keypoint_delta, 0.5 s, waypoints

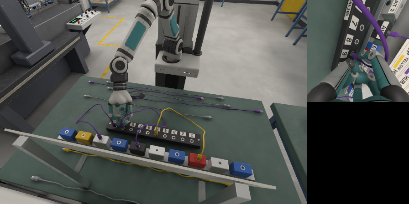R -145 553 365, 3 76 -65, -67 -47 -57, 24, tips 0 23 109, 13 -5 145, -16 -18 82, -8 11 144, -23 -8 146. Base. Camera 619, 0 75 66, 100 0 0

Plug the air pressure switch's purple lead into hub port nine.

R502488525504502502497498497t500505491i500501502m503501511r500501502 B500500500
